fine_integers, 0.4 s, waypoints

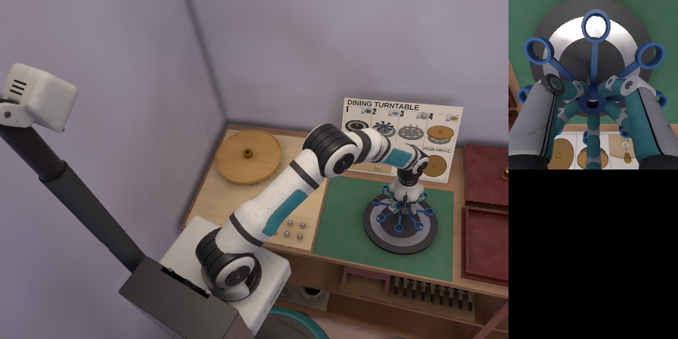R 620 -275 123, 0 0 -100, 63 78 0, 32, tips 0 -24 146, 22 -7 145, 14 19 145, -14 21 145, -24 -8 145. Base. Camera -185 -410 1352, 45 44 -78, 52 -84 -17
62013,-27477,12317,-10528,-29574,10,3239,0,-2389,14579,2214,-684,14502,1371,1918,14501,-1431,2064,14532,-2365,-820,14529,0,0,0

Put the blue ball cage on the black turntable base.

62015,-27692,11321,-10402,-29631,7,1640,0,-1606,14206,1241,-539,14027,832,1216,14097,-994,980,14030,-1444,-244,14032,-6,-5,0
